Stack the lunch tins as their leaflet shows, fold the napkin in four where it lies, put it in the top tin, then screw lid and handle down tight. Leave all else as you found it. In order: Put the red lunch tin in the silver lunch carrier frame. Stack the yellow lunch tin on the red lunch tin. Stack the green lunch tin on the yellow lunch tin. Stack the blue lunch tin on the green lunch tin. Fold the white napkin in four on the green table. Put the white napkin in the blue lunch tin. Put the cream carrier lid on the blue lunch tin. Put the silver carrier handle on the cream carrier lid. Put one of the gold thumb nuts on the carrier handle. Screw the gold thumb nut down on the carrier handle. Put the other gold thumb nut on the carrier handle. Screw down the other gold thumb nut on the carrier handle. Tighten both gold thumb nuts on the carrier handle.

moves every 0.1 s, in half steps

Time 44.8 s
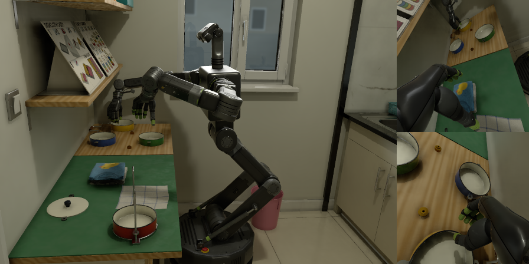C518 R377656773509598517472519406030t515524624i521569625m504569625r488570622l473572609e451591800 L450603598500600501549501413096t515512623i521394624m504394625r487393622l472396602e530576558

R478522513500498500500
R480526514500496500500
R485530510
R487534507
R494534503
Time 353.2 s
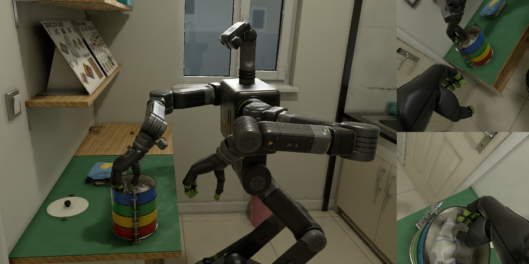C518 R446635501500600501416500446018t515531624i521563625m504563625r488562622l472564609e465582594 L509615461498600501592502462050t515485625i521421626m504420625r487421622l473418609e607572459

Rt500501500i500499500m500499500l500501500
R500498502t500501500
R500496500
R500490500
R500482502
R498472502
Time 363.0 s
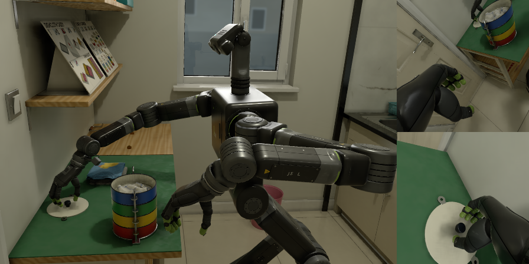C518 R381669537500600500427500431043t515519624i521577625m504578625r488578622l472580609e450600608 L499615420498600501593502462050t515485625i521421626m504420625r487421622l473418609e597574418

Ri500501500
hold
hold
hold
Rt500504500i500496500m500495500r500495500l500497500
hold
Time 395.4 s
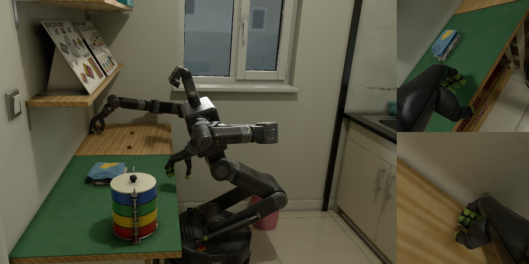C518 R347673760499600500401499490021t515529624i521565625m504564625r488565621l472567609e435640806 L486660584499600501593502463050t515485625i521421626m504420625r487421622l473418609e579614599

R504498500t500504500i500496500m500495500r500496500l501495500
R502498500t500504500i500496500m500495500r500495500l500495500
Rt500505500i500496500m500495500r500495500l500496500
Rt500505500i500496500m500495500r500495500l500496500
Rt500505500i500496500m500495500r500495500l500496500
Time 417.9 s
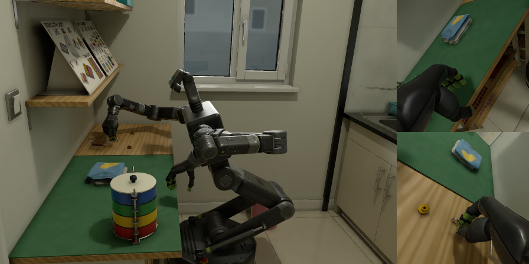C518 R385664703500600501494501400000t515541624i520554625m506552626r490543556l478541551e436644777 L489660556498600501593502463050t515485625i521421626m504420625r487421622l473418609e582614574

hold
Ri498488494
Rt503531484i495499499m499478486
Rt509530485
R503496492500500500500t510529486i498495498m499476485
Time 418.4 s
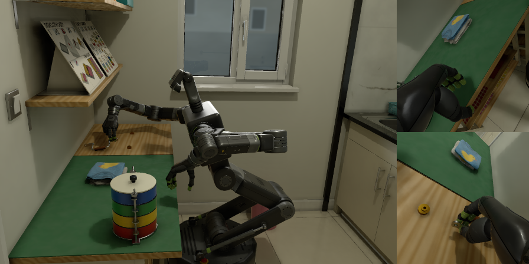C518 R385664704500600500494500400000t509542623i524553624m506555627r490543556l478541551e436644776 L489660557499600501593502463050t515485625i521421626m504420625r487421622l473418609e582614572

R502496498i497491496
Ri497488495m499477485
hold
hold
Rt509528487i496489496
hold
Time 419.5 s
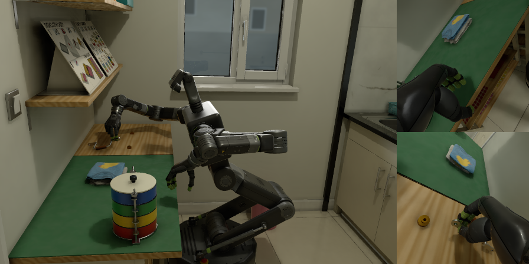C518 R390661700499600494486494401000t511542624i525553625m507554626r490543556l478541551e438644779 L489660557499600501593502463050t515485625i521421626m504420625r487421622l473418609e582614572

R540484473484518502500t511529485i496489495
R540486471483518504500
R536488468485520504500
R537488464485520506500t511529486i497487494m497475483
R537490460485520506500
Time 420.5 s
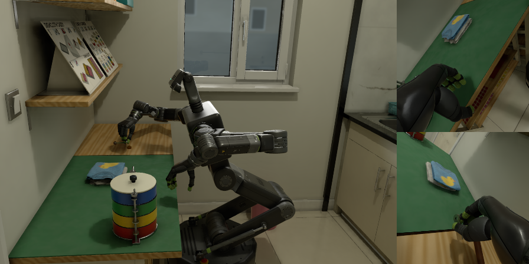C518 R407658681485595473456469416000t527543624i521555626m505541619r490543556l478541551e445648785 L489660557499600501593502463050t515485625i521421626m504420625r487421622l473418609e582614572

R526498467489516505500t490528486i498481491m500495497e491508489
R517498476492512503500
R512498485494508501500t488528485i498482491m500497498
Rt487529485i497486494m500497498
R502498498498500502500t485530485i496488495m500496498
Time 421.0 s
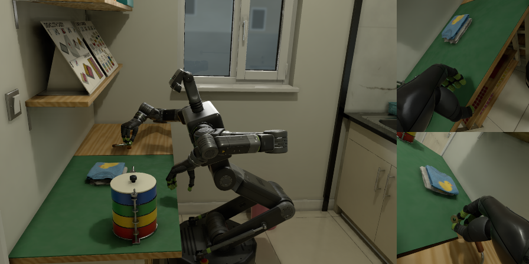C518 R411658675480593469449463422000t526542624i525555626m505546622r490543556l478541551e444649782 L489660557499600501593502463050t515485625i521421626m504420625r487421622l473418609e583614572

hold
Rt486528485i496482492m499490494
hold
R500502502500500498500t484527485
R500506500502500498500t483528485i495483493m499491495
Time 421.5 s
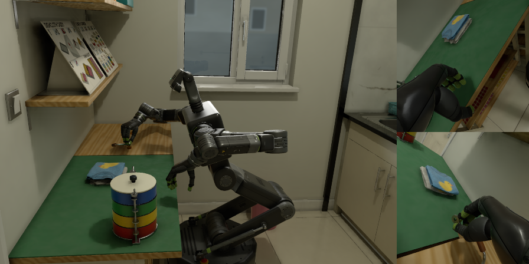C518 R411658675480593469450463422000t525542624i525556626m506546622r490543556l478541551e444650782 L489660557498600501593502463050t515485625i521421626m504420625r487421622l473418609e583614572

R502512498504502497500
R503518494506502497500
R503526494507502495500i497482491
R501530492509504493500
R501530494509504493500
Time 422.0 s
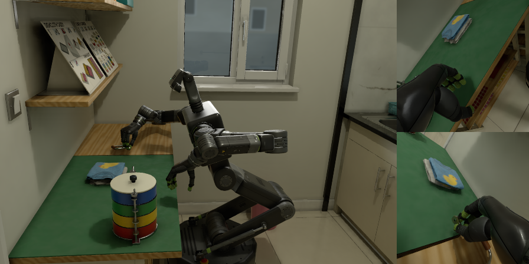C518 R412665674483596476446470421000t522542624i524556626m504547623r490543556l478541551e441652779 L489660557498600501593502463050t515485625i521421626m504420625r487421622l473418609e583614572

R500526496509502495500
R502522498505502495500t486530484i496483493
R502516498502502496500
R500508500502500498500
R500502500t492528485i496483492m501485491
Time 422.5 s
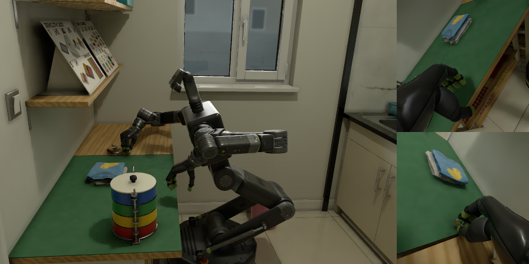C518 R412670673486597480444476421000t513542624i524555625m504552626r490543556l478541551e440653777 L489660557499600501593502463050t515485625i521421626m504420625r487421622l473418609e583614572

Ri497485493m501482489
Rt498527486i498488494m500479487
Rt504525488i498491496m500477486
Rt511523490i498497498m498477485
R502502500t516518494i499499500m497476484
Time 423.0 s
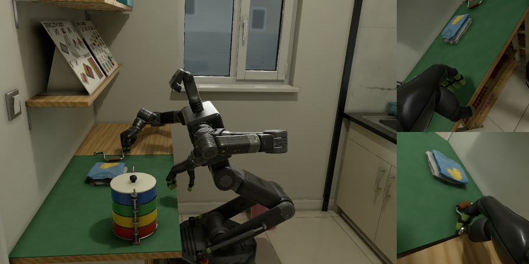C518 R412669673486597480445475421000t497553617i521543620m507552626r490543556l478541551e440653777 L489660557499600501593502463050t515485625i521421626m504420625r487421622l473418609e583614572

R502506500t520519492i499496499m498483490
R500508502
R500508502
R500508500
R500498500500500500500t520520491m498482489
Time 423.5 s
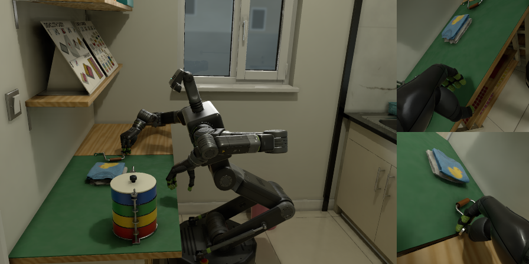C518 R412671674486597479444475421000t498554617i520539619m507552626r490543556l478541551e440654777 L489660557498600501593502463050t515485625i521421626m504420625r487421622l473418609e583614572

hold
hold
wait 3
R502498500t517519491
Rt515513495i501504501m498487491r500500501l500500501
Rt514493503i503519505m499503497r500499502l500500503
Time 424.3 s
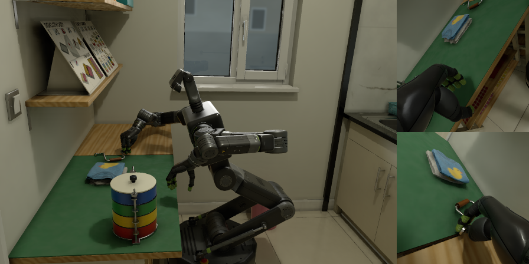C518 R412670673486597479444475421000t497554617i520539619m506553626r490543556l478541551e440654777 L489660557498600501593502463050t515485625i521421626m504420625r487421622l473418609e583614572

Rt513473507i505530506m501517499r500498505l501498507
Rt513467508i502523504m502518500r500498508l500498504
Rt511470504i500518501m501518499l500499502
Rt510483501m500509499r500499505l500500502
Rt506496500m500503500r500500502
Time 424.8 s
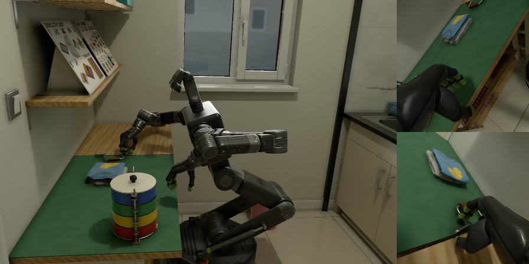C518 R412671673486597480444475421043t513517624i524573625m506576625r490540565l478540557e440654777 L489660557498600501593502463050t515485625i521421626m504420625r487421622l473418609e583614572

R500492500r500500501
R500484500t500503501m500498501l501500501
R500476500
R500474500
R500482502
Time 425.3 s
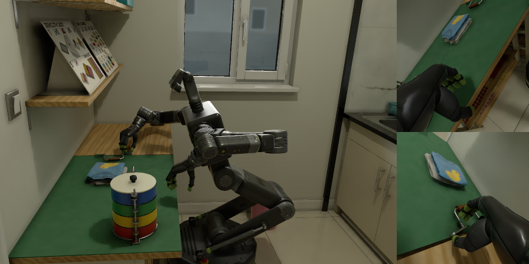C518 R412667673486597480444475421041t515519625i524575625m506574626r490540566l479539559e439652776 L489660557498600501593502463050t515485625i521421626m504420625r487421622l473418609e583614572

R500490502
hold
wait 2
Rt499499500i500501501
Rt499493501i500509502m500505501r500499505l500499501
Rt499482501i499518502m499516501r499501525l501497515
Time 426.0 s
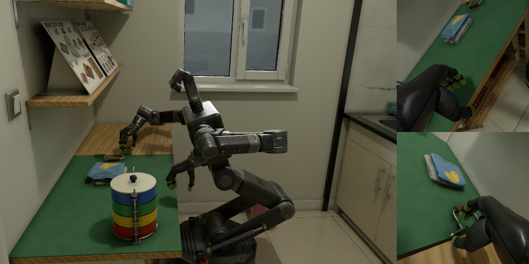C518 R412666673486597480444475421045t515517625i524578626m506575626r490540567l479539559e438652776 L489660557499600501593502463050t515485625i521421626m504420625r487421622l473418609e583614572

Rt500474499i498526499m498524501r496527550l499509538
Rt501476497i497518498m498525499r497558548l493541546
Ri498512497m499517498r499558527l491562528
Rr501534506l495551505
Rr501515498l499525494
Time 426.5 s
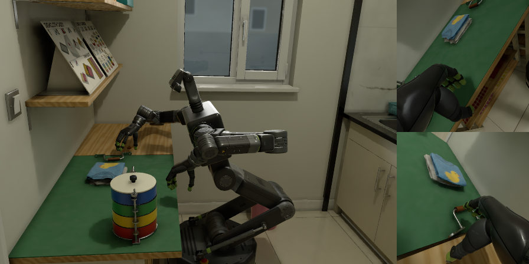C518 R412666673486597480444475421096t515488623i521606624m504606625r488599623l472598606e438652776 L489660557499600501593502463050t515485625i521421626m504420625r487421622l473418609e583614572

Rr500509498l501510495
R500498500502498498500t500505501i500494501m500494500r500497499l501490504
R498494498502494498500t500511501i500488501m500488500r500489500l500489504
R495490491504488498500t500514501i500488501m500488500r500488500l500489504
R493488487506480499500t500513500i500488500m500488500r500489500l499491500
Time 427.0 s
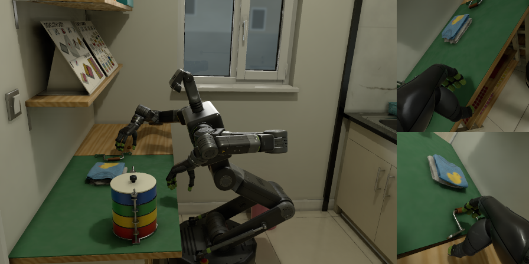C518 R411665672488598481449478417079t516500624i521593626m504594625r488592622l473585610e437651775 L489660557498600501593502463050t515485625i521421626m504420625r487421622l473418609e583614572

R490486485508474497500t499513500i500488500m500488500r500489500l499493499
R486486482511468495500t499513500i500489500m500488500r500488500l499494499
R482486480511468495500t500512500i500489500m500488500r500488500l500499499
R483486476511466495500t500502500i500499500m500499500r500496500l500502500
R485488476510466497500t501512498i500493499m500497499r500496500l500499500
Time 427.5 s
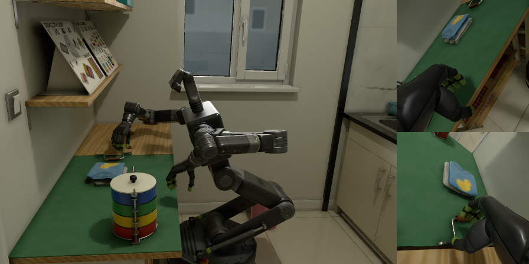C518 R407662667497599488474488404050t515515624i521579626m504580625r488578622l472580609e430648766 L489660557499600501593502463050t515485625i521421626m504420625r487421622l473418609e583614572

R485492476510466499500t500502500i500496500m500496500l500498500
R487496476512468499500t500503500m500495500l500497500
R487500474512466499500m500496501
R485502472510466499500t501511499i500494499m500499500
R485504472510466501500t500500501i500499500m500499500
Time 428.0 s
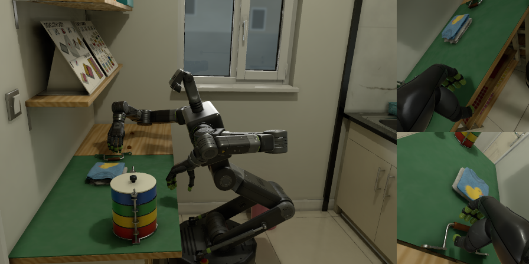C518 R403662660500600498504498400034t516524624i521572625m504575625r488575622l472577609e423645753 L489660557499600501593502463050t515485625i521421626m504420625r487421622l473418609e583614572

R485502474510468501500t500498500i500501500
R487500476510470501500
R490500481508476501500
R493500487506484501500t500499500
R497500496502492500500
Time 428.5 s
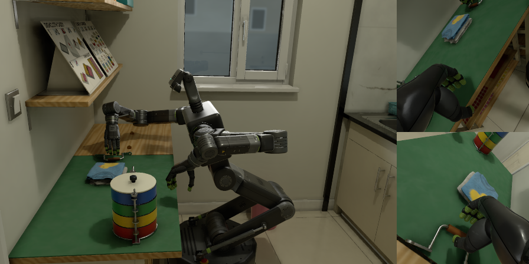C518 R400663655499600505525505403040t515520624i521574625m504575625r488575622l472577609e419642741 L489660557499600501593502463050t515485625i521421626m504420625r487421622l473418609e583614572

R498500498
hold
R502498502500500500500
hold
R502498502t500502500i500497500m500497500r500497500l500498500
R500500502t500504500i500498500m500499500l500497500
R500504502t501515497i500492498m500496499
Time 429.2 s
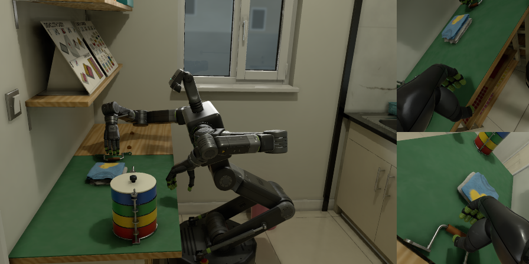C518 R400663655499600505526505404037t515521624i521572625m505573625r488573622l472575609e418642740 L489660557499600501593502463050t515485625i521421626m504420625r487421622l473418609e583614572

R498508504498498500500t500501500i500499500m500499500
R496512503t501509498i500494499m500496499
R496516503498498502500t499494502i500503501m499500501
R498518504498498502500e503506506
R498520504
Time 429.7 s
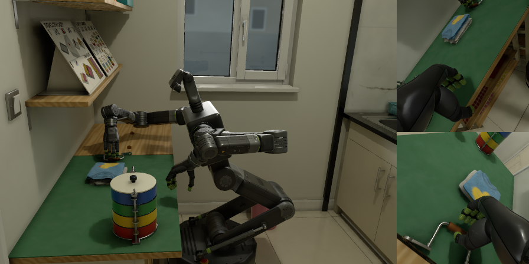C518 R399667655499600504528504404031t515525624i521570625m504571625r488573622l472574609e419645741 L489660557499600501593502463050t515485625i521421626m504420625r487421622l473418609e583614572

R498520504
R500520502
R500516500
R502510500
R502506502
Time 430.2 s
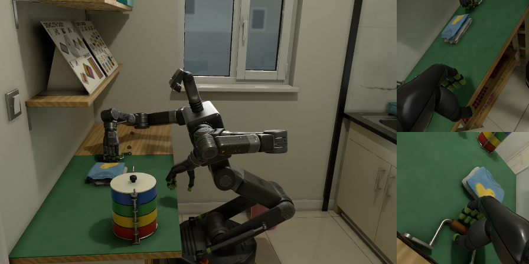C518 R398672655499600503528504404034t515523625i521571625m504571626r488573622l472574609e420647742 L489660557499600501593502463050t515485625i521421626m504420625r487421622l473418609e583614572

R502502502
hold
hold
R502500502t500504500i500497500m500496500r500497500l500497500
Rt500507500i500495500m500494500r500495500l500495500
R502500502m500494500r500495500l500495500
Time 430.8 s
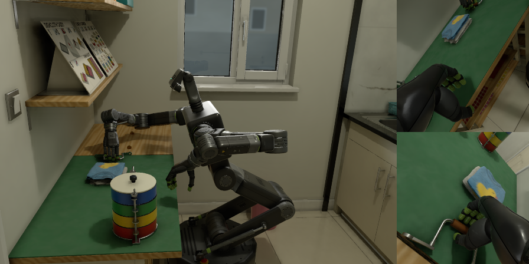C518 R398672655499600503528504404028t515526625i521569625m504568626r488570622l472571609e420647742 L489660557499600501593502463050t515485625i521421626m504420625r487421622l473418609e583614572

Rt500506500i500495500m500494500r500495500l500495500
Rt500505500i500495500m500494500r500495500l500495500
Rt500505500i500494500m500494500r500495500l500495500
Rt500501500i500494500r499495500l501494500
Rt500500499i500494500m501499499r499495500l501494500
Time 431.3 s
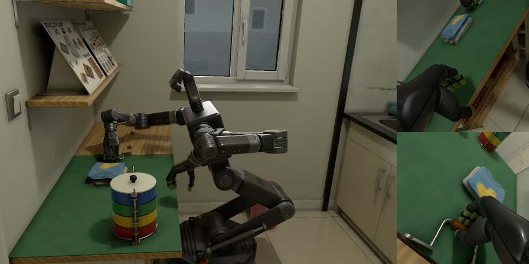C518 R398672655499600503528504404016t515531625i521563626m503562626r488563622l472564609e420647742 L489660557499600501593502463050t515485625i521421626m504420625r487421622l473418609e583614572

Rt501506498i500498499m501497498r500493500l500494500
Rt501516496i500495498m500495498
Rt502524492i500491496m500494498r501497499
Rt502525491i500489496m500493498r501495498
hold
Rr500495498
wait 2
R502494500
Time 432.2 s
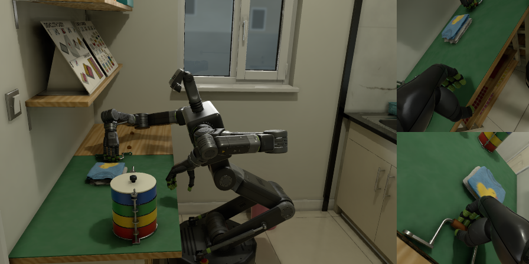C518 R398672655498600504528504404013t515533625i522561625m504560626r487559622l472557609e420647742 L489660557499600501593502463050t515485625i521421626m504420625r487421622l473418609e583614572

R502488502
R502476504
R503468506498502500500
R507462507494504499500
R513462508488508497500
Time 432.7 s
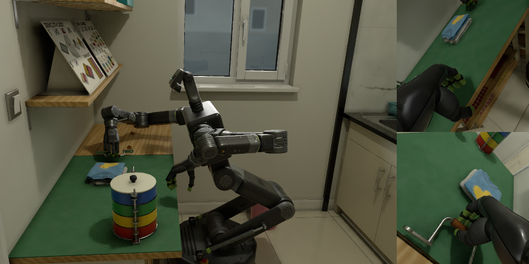C518 R399667656499600502527502404013t516533625i522561625m504560626r487557622l472557609e420645742 L489660557499600501593502463050t515485625i521421626m504420625r487421622l473418609e583614572

R519466510484510496500
R523470513484514496500
R525474511482514496500
R525476509482514496500
R523480509484512496500
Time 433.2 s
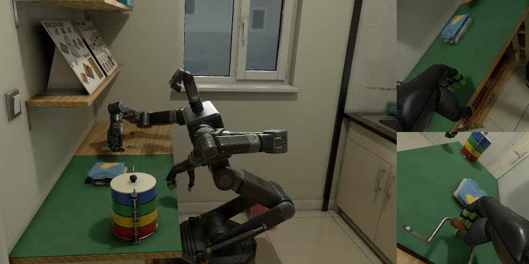C518 R404661657502599489517489402013t516533625i522561625m504560626r487557622l472557609e423648751 L489660557499600501593502463050t515485625i521421626m504420625r487421622l473418609e583614572

R521484507486512498500t499523491e514506532
R517486506488508499500
R511490505492506499500
R505494505
R504496502
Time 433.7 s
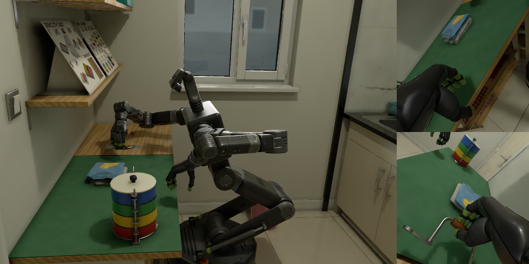C518 R408657658502598479509479403013t516533625i522561625m504560626r487557622l472557609e425649756 L489660557499600501593502463050t515485625i521421626m504420625r487421622l473418609e583614572

hold
hold
hold
R502496500498502500500
R504496500496506500500
R508492499492512501500
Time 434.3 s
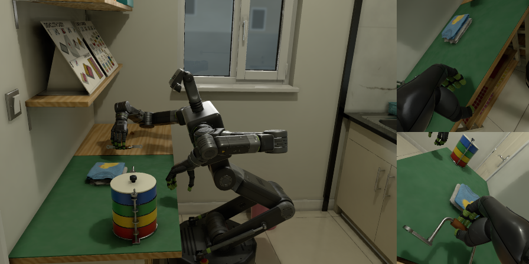C518 R408657658501597477506477403013t516533625i522561625m504560626r487557622l472557609e426650757 L489660557499600501593502463050t515485625i521421626m504420625r487421622l473418609e583614572

R511490495490516503500
R513488493488520503500
R513490492486522502500
R513490492486524502500t498522492i499488496r501496498
R513490493486524502500
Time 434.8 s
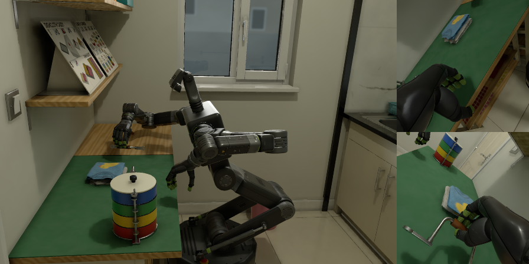C518 R411655655494594466488466407013t516533625i521561625m504560626r487557621l472557609e428652761 L489660557499600501593502463050t515485625i521421626m504420625r487421622l473418609e583614572

R513488493486522502500
R515488494486522502500
R515488496488524503500r500498499
R513488495488522503500
R511488495488520503500
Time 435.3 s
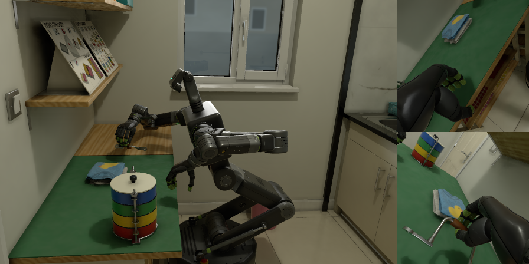C518 R413652653485590459473456415013t515533625i521561625m504560626r488557621l472557609e430655763 L489660557499600501593502463050t515485625i521421626m504420625r487421622l473418609e583614572

R511490493488518503500
R509492495490514501500
R506494497494510501500
hold
hold
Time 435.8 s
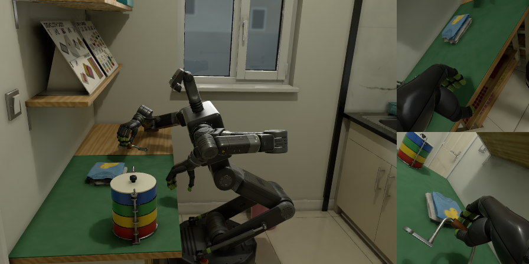C518 R415651651479586454464450421013t515533625i521561625m504560626r487557621l472557609e431658762 L489660557499600501593502463050t515485625i521421626m504420625r487421622l473418609e583614572

hold
R502496502
R502488502 L502490502
R504474502500500502500e508480499 L504478502500500502500e507490495
R504460502e518468500 L504464502e510474487
R506450503e524456501 L504454502e510458481
